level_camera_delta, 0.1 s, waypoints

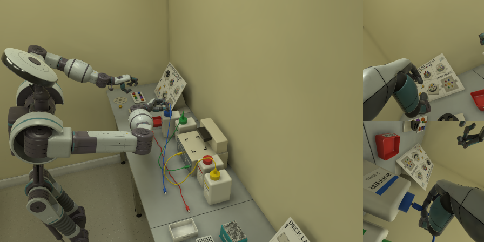R -87 1154 1880, 98 12 16, -15 -6 99, 0, tips 24 44 134, 27 66 136, 9 55 92. L -361 1150 2117, 45 83 32, -70 55 -46, 16, tips 24 -33 133, 26 -84 135, 9 -54 93. Base. Camera 1394, 0 56 83, 100 0 0

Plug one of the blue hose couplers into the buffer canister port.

R500500500498500500501t500504498i500496498m500500499 L500500500501500500501t500500502i500500499m500500500 B500500500
